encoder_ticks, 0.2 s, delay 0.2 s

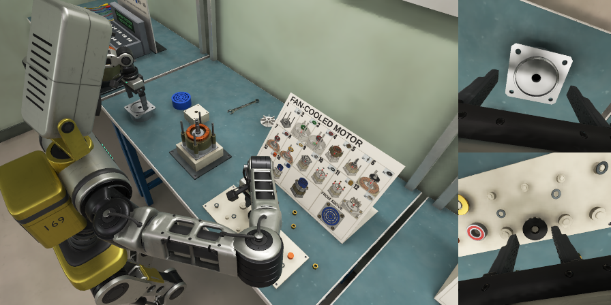R joints 108 60 -119 111 -87 74 -131, 408 -277 55, 0 0 -100, 0 100 0, 53. L joints 113 84 -118 104 92 -85 23, 377 439 81, 0 -1 -100, -7 100 -1, 110. Torso joints 429. Base. Camera 23 -614 863, 43 53 -73, 77 -64 0
3271,2731,691,3314,1059,2889,554,53,3338,3001,709,3227,3092,1081,2311,110,429,0,0,2048

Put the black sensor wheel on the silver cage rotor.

3238,2721,683,3305,1034,2857,561,53,3339,3001,709,3227,3091,1081,2312,110,429,0,0,2048
